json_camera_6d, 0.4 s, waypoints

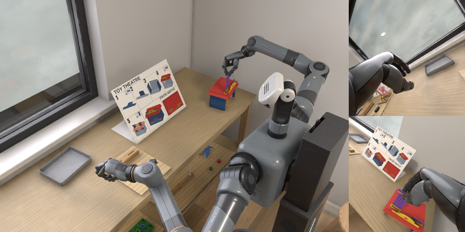R 292 -234 1877, -18 88 44, -92 -31 25, 0, tips 17 38 123, 24 53 124, 6 50 124, -13 42 57. L -265 231 1343, -55 52 65, 76 63 14, 25, tips 17 -26 124, 25 -67 124, 6 -67 124, -13 -40 67. Base. Camera 1196, 0 -79 -61
{"right": {"position": [0.292, -0.234, 1.877], "rotation": [-0.354, 0.361, -0.863, -0.918, -0.311, 0.247], "gripper": 0.000, "thumb": [0.017, 0.038, 0.123], "index": [0.024, 0.053, 0.124], "middle": [0.006, 0.050, 0.124], "ring": [-0.013, 0.042, 0.057]}, "left": {"position": [-0.265, 0.231, 1.343], "rotation": [0.341, -0.572, 0.746, 0.761, 0.633, 0.138], "gripper": 0.025, "thumb": [0.017, -0.026, 0.124], "index": [0.025, -0.067, 0.124], "middle": [0.006, -0.067, 0.124], "ring": [-0.013, -0.040, 0.067]}, "base": [0.000, 0.000, 0.000]}

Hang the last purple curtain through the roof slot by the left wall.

{"right": {"position": [0.293, -0.227, 1.882], "rotation": [-0.349, 0.363, -0.864, -0.920, -0.309, 0.241], "gripper": 0.000, "thumb": [0.021, 0.066, 0.110], "index": [0.023, 0.040, 0.118], "middle": [0.006, 0.036, 0.115], "ring": [-0.013, 0.041, 0.057]}, "left": {"position": [-0.265, 0.231, 1.343], "rotation": [0.340, -0.576, 0.743, 0.763, 0.631, 0.141], "gripper": 0.025, "thumb": [0.017, -0.026, 0.124], "index": [0.026, -0.067, 0.124], "middle": [0.006, -0.067, 0.124], "ring": [-0.013, -0.040, 0.066]}, "base": [0.000, 0.000, -0.001]}
